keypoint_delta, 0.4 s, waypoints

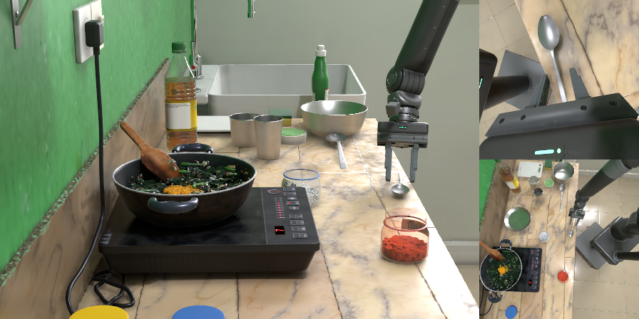R 354 543 1701, -10 87 -49, -98 0 20, 42. Camera 559, 0 28 96, 100 1 0

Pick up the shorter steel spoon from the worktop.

R499500500461500509542501491
